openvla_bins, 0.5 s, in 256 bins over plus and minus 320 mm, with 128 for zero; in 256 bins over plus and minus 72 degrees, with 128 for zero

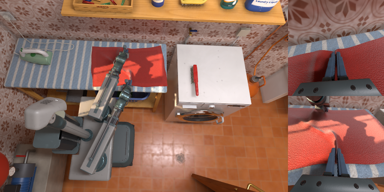R -115 -123 1502, 11 -53 84, 99 15 -3, 6. L -153 -404 1598, 11 -53 84, 99 15 -3, 5. Camera 1400, 2 -33 -95

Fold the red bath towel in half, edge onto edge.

128 126 121 128 128 128 19 128 126 121 129 128 128 0
